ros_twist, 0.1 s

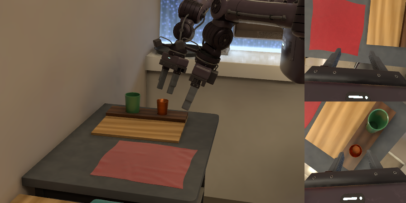R 536 -53 117, 28 18 -94, 52 -85 -1, 60. L 466 234 162, 34 -5 -94, -15 -99 0, 74. Base. Camera 523 1444 543, 4 -95 -30, -100 -5 2

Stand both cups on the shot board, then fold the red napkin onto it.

right_twist: {linear: {x: 0.000, y: -0.021, z: -0.001}, angular: {x: 0.02, y: 0.01, z: 0.00}}
right_gripper: {position: 0.060}
left_twist: {linear: {x: 0.000, y: -0.022, z: 0.005}, angular: {x: 0.03, y: 0.00, z: 0.00}}
left_gripper: {position: 0.075}
cmd_vel: {linear: {x: 0.010, y: 0.067}, angular: {z: 0.05}}
